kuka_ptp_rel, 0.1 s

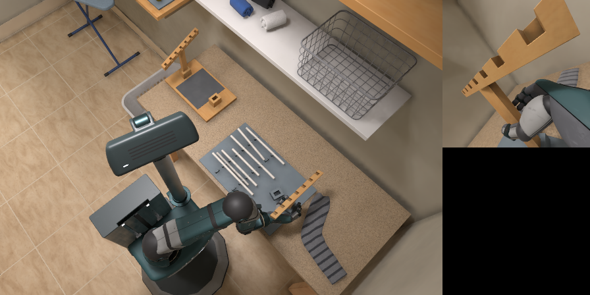R joints -67 53 127 -80 83, 251 532 128, -24 95 -21, 97 25 0, 42, tips 15 18 124, 21 75 125, 4 75 125. Torso joints 713. Base. Camera 351 83 1531, -33 25 -91, 66 76 -3

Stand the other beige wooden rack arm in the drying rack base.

PTP_REL {A1 -0.02, A2 0.04, A3 -0.09, A4 0.05, A5 0.00}
GRIP(41.3)
